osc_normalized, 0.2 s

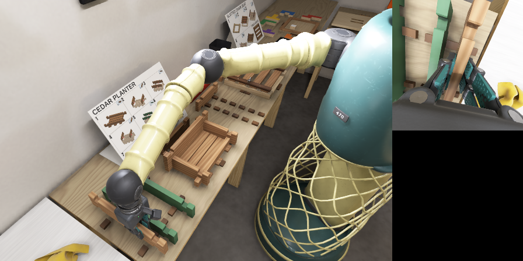R 947 33 90, 0 0 -100, 81 58 0, 19. Camera 915 410 854, -27 -65 -71, -92 38 0

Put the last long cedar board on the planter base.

[-0.084, -0.052, 0.214, 0.003, -0.004, -0.112, 1.00]
